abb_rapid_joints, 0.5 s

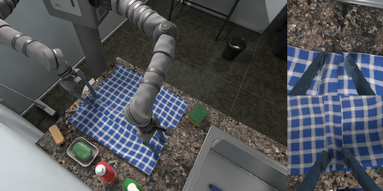R joints 90 -11 -100 76 -106 59 -10, 465 306 30, 7 49 -87, 99 -14 0, 29. L joints 97 68 -109 72 -138 90 60, 557 694 30, 10 44 -89, 97 -23 0, 43. Camera 744 660 774, -46 -14 -87, -36 93 4
T_ROB_R: MoveAbsJ [90.0,-10.8,-99.9,75.6,-106.3,59.1,-10.4], vmax, fine, tool0;
T_ROB_R: g_MoveTo 29.0;
T_ROB_L: MoveAbsJ [96.7,68.1,-109.2,72.3,-137.6,89.7,60.1], vmax, fine, tool0;
T_ROB_L: g_MoveTo 43.4;

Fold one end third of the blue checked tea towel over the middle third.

T_ROB_R: MoveAbsJ [90.5,-11.3,-100.3,78.2,-108.1,58.8,-6.3], vmax, fine, tool0;
T_ROB_R: g_MoveTo 46.3;
T_ROB_L: MoveAbsJ [97.4,71.4,-109.4,76.4,-139.0,90.3,60.6], vmax, fine, tool0;
T_ROB_L: g_MoveTo 45.9;
